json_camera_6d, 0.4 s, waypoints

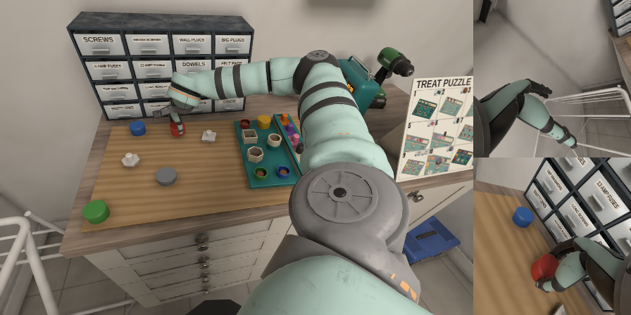R -188 -99 683, -8 69 72, -47 -66 59, 41, tips 13 12 104, 20 65 105, 5 65 105. L -476 37 83, -8 70 71, 78 49 -39, 81, tips 13 10 103, 18 -89 104, 3 -90 105. Base. Head -52 42. Camera 490, 8 -69 -71
{"right": {"position": [-0.188, -0.099, 0.683], "rotation": [-0.881, 0.290, -0.373, -0.466, -0.661, 0.588], "gripper": 0.041, "thumb": [0.013, 0.012, 0.104], "index": [0.020, 0.065, 0.105], "middle": [0.005, 0.065, 0.105]}, "left": {"position": [-0.476, 0.037, 0.083], "rotation": [0.622, -0.527, 0.579, 0.780, 0.488, -0.392], "gripper": 0.081, "thumb": [0.013, 0.010, 0.103], "index": [0.018, -0.089, 0.104], "middle": [0.003, -0.090, 0.105]}, "base": [0.000, 0.000, 0.000], "head": [-0.899, 0.738]}

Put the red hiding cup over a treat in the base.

{"right": {"position": [-0.100, -0.131, 0.687], "rotation": [-0.881, 0.290, -0.373, -0.466, -0.659, 0.590], "gripper": 0.026, "thumb": [0.014, 0.029, 0.102], "index": [0.019, 0.055, 0.104], "middle": [0.005, 0.056, 0.103]}, "left": {"position": [-0.475, 0.037, 0.082], "rotation": [0.622, -0.528, 0.579, 0.780, 0.489, -0.391], "gripper": 0.081, "thumb": [0.013, 0.010, 0.103], "index": [0.018, -0.089, 0.104], "middle": [0.003, -0.090, 0.105]}, "base": [0.000, 0.000, 0.000], "head": [-0.897, 0.737]}
